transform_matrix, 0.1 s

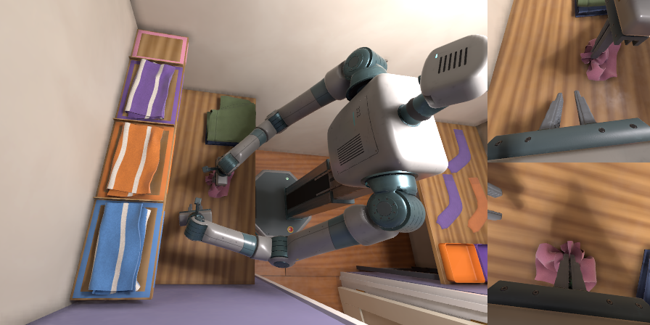R 533 5 35, 16 0 -99, 3 -100 0, 3. L 618 156 85, 6 -45 -89, -99 -13 0, 29. Base. Camera 584 338 1202, -16 -35 -92, -98 -1 17
right matrix: 0.986 0.031 0.161 0.533 0.032 -0.999 0.001 0.005 0.161 0.005 -0.987 0.035; gripper: 0.003
left matrix: 0.116 -0.991 0.062 0.618 -0.884 -0.131 -0.449 0.156 0.453 -0.002 -0.891 0.085; gripper: 0.029
base: 0.000 0.000 0.000

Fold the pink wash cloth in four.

right matrix: 0.985 0.031 0.168 0.533 0.031 -1.000 0.003 0.007 0.168 0.002 -0.986 0.041; gripper: 0.006
left matrix: 0.116 -0.991 0.061 0.618 -0.884 -0.131 -0.449 0.155 0.453 -0.002 -0.891 0.085
base: 0.000 0.000 -0.001
